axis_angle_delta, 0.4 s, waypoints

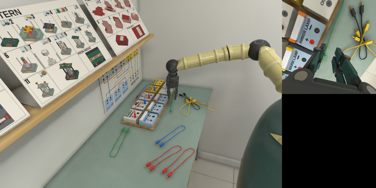R 834 -280 917, 6 -8 -100, -79 -61 0, 30. Base. Camera 14 616 1647, 69 -52 -51, -63 -77 -6

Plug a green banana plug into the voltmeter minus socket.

position: -0.8 1.7 -4.7; rotation: 0.75 0.52 -0.41 13.4; gripper: 2.7
base: 0.0 0.0 0.0
